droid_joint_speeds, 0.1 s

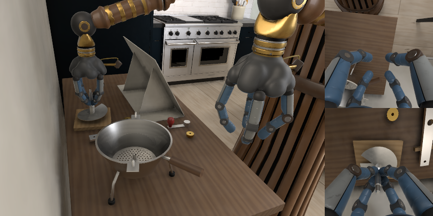R joints 6 27 2 45 -1 -71 -39, 696 -312 91, 0 0 -100, 85 53 0, 6, tips 0 -15 178, 12 1 178, 0 11 178, -13 1 178. L joints -7 -13 3 111 1 -98 -41, 438 221 218, 0 0 -100, -71 71 0, 49, tips 0 35 179, 34 0 179, 0 -34 179, -34 0 179. Torso joints 801. Camera 841 540 508, -42 -78 -47, -89 45 6

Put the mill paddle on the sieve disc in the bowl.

[0.00, -0.10, 0.00, 0.36, 0.00, -0.26, 0.00, 1.00, 0.000, 0.000, 0.000, 0.000, 0.000, 0.000, 0.000, 0.000, 0.000, 0.000, 0.000, 0.000, 0.00, 0.00, 0.00, 0.00, 0.00, 0.00, 0.00, 0.75, 0.000, 0.000, 0.000, 0.000, 0.000, 0.000, 0.000, 0.000, 0.000, 0.000, 0.000, 0.000, 0.000]
